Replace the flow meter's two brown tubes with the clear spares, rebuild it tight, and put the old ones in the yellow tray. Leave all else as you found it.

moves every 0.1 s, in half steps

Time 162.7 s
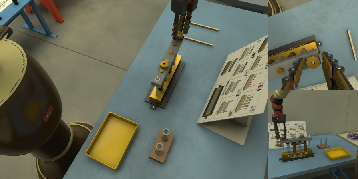C559 R538659412500600500576500565042e457530379

R496496497500616500500
R498496500500616500500
R498496500500616500500
R496496499500618500500
R496494497500618498481
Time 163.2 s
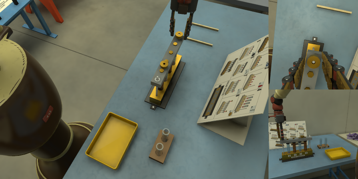C559 R538659412499600500597501477042e457530379

R496494497500616498500
R496494497502608500500
R496498499502570500500
R498498500500528500500
hold
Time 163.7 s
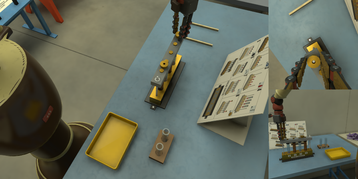C559 R538659412500600500557500418034e457530379

hold
hold
hold
R496494499500454500493
R496494499500406500500
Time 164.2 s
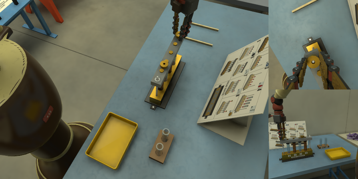C559 R539659412500600500573500431029e457530379

R496494499500384500500
R496494499500382500504
R496494499500382500500
R496494499500382500500
R496494501500382500500
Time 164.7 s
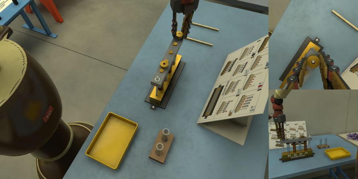C559 R539659412500600500596500528029e457530379

R496494501500382498500
R494494501500382498500
R494494499500382500500
R496494499500380500500
R496494499500380500500
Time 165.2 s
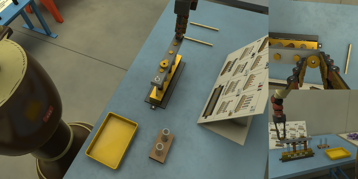C559 R539659412500600500524500597029e457530379

R496494499500382500500
R494494499500382500500
R494494499500382500500
R494494499498382500500
R494494499498382500500
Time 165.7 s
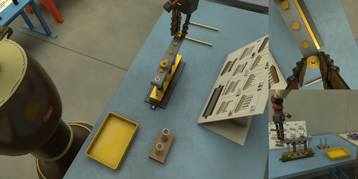C559 R539659412500600500428500570029e457530379

R496494499498382500500
R496494499498382500500
R496494499500382500500
R496494499500382498500
R496494499500382498500
